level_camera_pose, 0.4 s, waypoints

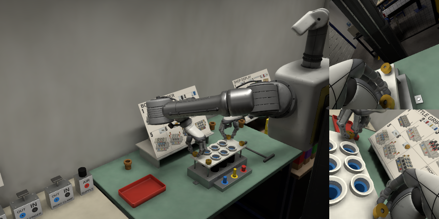R 347 871 1522, 0 100 -1, -99 0 17, 20, tips 15 31 134, 27 69 134, 6 67 134, -11 47 60. L 149 871 1351, 0 100 0, -87 0 49, 21, tips 15 -31 134, 25 -68 135, 6 -68 134, -11 -46 60. Base. Camera 1016, 0 42 91, 100 1 0
R587718630500600499401500517020t500500500i500500500m500500500r500500500 L537718588500600500413500549021t500500500i500500500m500500500r500500500 B500500500

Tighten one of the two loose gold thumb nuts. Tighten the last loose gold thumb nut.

R586718630500600499404500527005t503531488i497489496m500489495 L538718587501600500419500559006t502469488i498514495m500510496r500501500
